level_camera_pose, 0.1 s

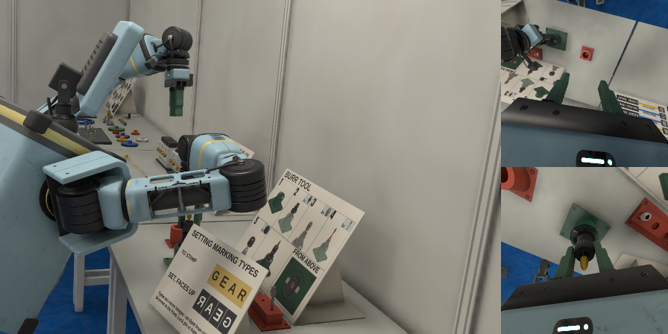R -117 507 1494, 0 100 0, 90 0 -44, 36. L -195 243 1716, 6 99 -15, -36 17 92, 55. Camera 634, 2 22 98, 100 -9 0
R471627623500600500590500456036 L451561679506599485464517592055

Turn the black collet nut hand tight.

R471627623500600500590500456030
